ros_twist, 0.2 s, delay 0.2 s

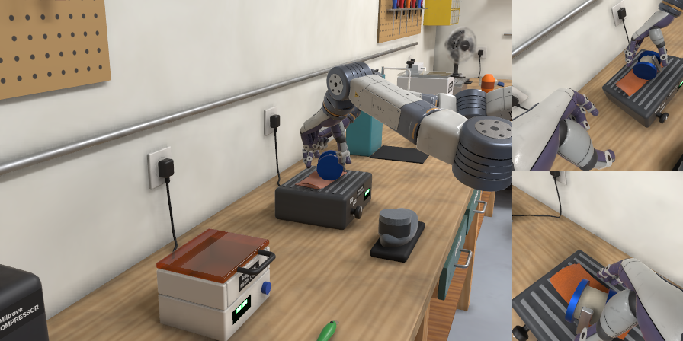R 727 0 142, -24 40 -89, 94 33 -10, 95, tips 16 -8 124, 21 102 125, 4 102 125, -12 103 121, -28 102 104. L 642 243 226, -9 -22 -97, -93 38 0, 40, tips 15 -9 125, 15 -85 126, 6 -43 74, -10 -40 66, -21 -39 60. Base. Camera 238 1414 555, 43 -86 -28, -89 -45 -1

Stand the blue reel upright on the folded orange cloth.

right_twist: {linear: {x: 0.000, y: 0.000, z: 0.000}, angular: {x: -0.01, y: 0.01, z: -0.01}}
right_gripper: {position: 0.096}
right_thumb: {thumb_x: 0.000, thumb_y: 0.000, thumb_z: 0.000}
right_index: {index_x: 0.000, index_y: 0.000, index_z: 0.000}
right_middle: {middle_x: 0.000, middle_y: 0.000, middle_z: 0.000}
right_ring: {ring_x: 0.000, ring_y: 0.000, ring_z: 0.000}
right_little: {little_x: 0.000, little_y: 0.000, little_z: 0.000}
left_twist: {linear: {x: 0.000, y: 0.000, z: 0.000}, angular: {x: 0.00, y: 0.00, z: 0.00}}
left_gripper: {position: 0.040}
left_thumb: {thumb_x: 0.000, thumb_y: 0.000, thumb_z: 0.000}
left_index: {index_x: 0.000, index_y: 0.000, index_z: 0.000}
left_middle: {middle_x: 0.000, middle_y: 0.000, middle_z: 0.000}
left_ring: {ring_x: 0.000, ring_y: 0.000, ring_z: 0.000}
left_little: {little_x: 0.000, little_y: 0.000, little_z: 0.000}
cmd_vel: {linear: {x: 0.000, y: 0.000}, angular: {z: 0.00}}
